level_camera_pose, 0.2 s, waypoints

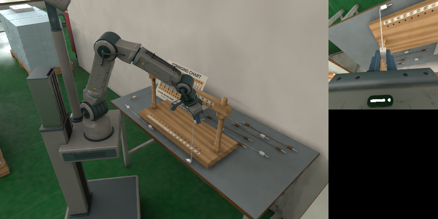R 159 682 940, 32 94 14, -42 1 91, 13. Base. Camera 977, 0 55 83, 100 0 0
R540670485532594514458501591013 B500500500

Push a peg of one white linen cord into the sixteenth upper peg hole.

R540666487530594517449501586000
